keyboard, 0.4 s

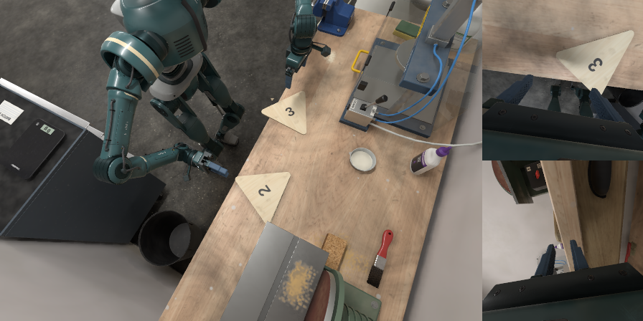R -138 876 285, 89 0 -45, 0 100 0, 29. L 148 753 638, 0 100 0, -54 0 -84, 110. Camera 1752, -8 93 36, 100 8 0

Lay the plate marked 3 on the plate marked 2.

L> d5 r22 w54 q4
